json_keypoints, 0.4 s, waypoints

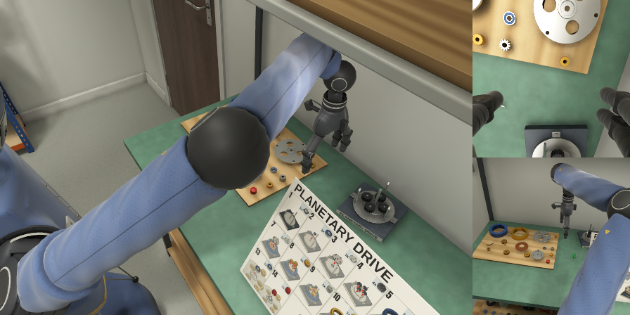R 863 -229 115, 0 -1 -100, 98 18 0, 124, tips 0 -74 177, 15 72 178, -15 72 178. Base. Camera 293 -747 844, 34 62 -71, 87 -49 -2
{"arm": {"points": [862.1, -228.5, 234.5, 792.2, -242.5, 114.3, 933.3, -216.5, 114.8], "thumb": [0.0, -74.0, 176.9], "index": [15.2, 71.7, 178.4], "middle": [-15.2, 72.3, 178.2]}, "base": [0.0, 0.0, 0.000]}

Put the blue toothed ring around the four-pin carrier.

{"arm": {"points": [835.6, -69.9, 220.7, 769.5, -96.6, 100.4, 903.1, -43.4, 101.1], "thumb": [0.0, -74.2, 176.9], "index": [15.2, 72.1, 178.4], "middle": [-15.2, 72.2, 178.0]}, "base": [0.0, 0.1, 0.000]}
